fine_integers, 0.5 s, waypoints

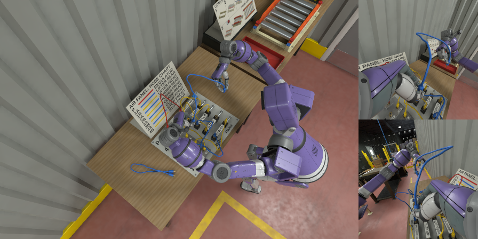R 451 -82 1191, -55 44 -71, 62 79 0, 1, tips 17 36 124, 16 59 125, 7 45 63, -10 43 56. L 542 161 1193, -53 -42 -74, -61 79 0, 3, tips 15 -34 124, 16 -59 125, 7 -46 63, -11 -43 56. Base. Camera 370 683 2370, 18 -39 -90, -92 -38 -2
45051,-8169,119102,-7772,-22551,-3236,130,1670,3583,12377,1645,5927,12502,675,4499,6265,-1018,4299,5569,54242,16118,119263,7831,-22923,3113,301,1538,-3402,12367,1639,-5852,12502,689,-4553,6260,-1058,-4293,5581,0,0,0

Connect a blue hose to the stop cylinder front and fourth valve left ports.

45018,-8135,119129,-7767,-22558,-3241,0,1800,5988,11375,2072,3522,11416,674,4508,6269,-1017,4307,5571,54200,16131,119287,7826,-22927,3124,0,1486,-4896,11870,1816,-4460,12003,686,-4553,6272,-1060,-4289,5588,456,1138,-52
